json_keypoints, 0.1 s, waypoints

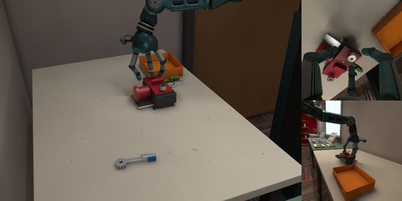R 514 -123 90, -17 -4 -98, -95 -24 17, 66, tips 0 -49 153, 33 19 153, -33 19 153. Base. Camera 782 850 535, -23 -84 -49, -96 28 -3
{"arm": {"points": [534.2, -118.5, 207.7, 555.2, -112.9, 82.1, 472.8, -134.0, 97.0], "thumb": [0.0, -49.0, 152.9], "index": [32.7, 18.9, 152.9], "middle": [-32.7, 18.9, 152.9]}, "base": [0.0, 0.0, 0.000]}

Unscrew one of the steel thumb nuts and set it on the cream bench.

{"arm": {"points": [534.2, -118.2, 203.1, 548.9, -114.0, 78.5, 479.4, -132.9, 91.2], "thumb": [0.0, -36.8, 152.9], "index": [28.3, 16.4, 152.9], "middle": [-28.3, 16.4, 152.9]}, "base": [0.7, 0.0, 0.000]}
